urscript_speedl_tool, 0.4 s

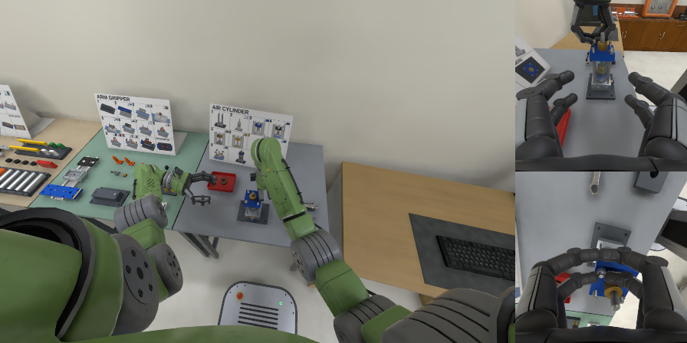R 27 676 382, 0 100 0, 12 0 -99, 0, tips 19 -7 129, 18 4 128, -18 12 131, -18 -12 131. L -192 667 387, 96 26 -14, -14 0 -99, 72, tips 18 44 147, 18 -44 147, -18 -43 147, -18 44 146. Base. Camera 827, 0 81 59, 100 0 0

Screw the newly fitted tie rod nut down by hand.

speedl(in_tool([0.000, 0.000, 0.000, 0.00, 0.00, 0.00]), a=5) # right
rq_move(225) # right
set_thumb([-0.001, -0.012, 0.005]) # right
set_index([0.000, 0.021, 0.008]) # right
set_middle([0.000, 0.020, 0.009]) # right
set_ring([0.000, -0.021, 0.009]) # right
speedl(in_tool([0.000, 0.000, 0.000, 0.00, 0.00, 0.00]), a=5) # left
rq_move(110) # left
set_thumb([0.000, 0.000, 0.000]) # left
set_index([0.000, 0.000, 0.000]) # left
set_middle([0.000, 0.000, 0.000]) # left
set_ring([0.000, 0.000, 0.000]) # left
set_base([0.000, 0.000, 0.000])
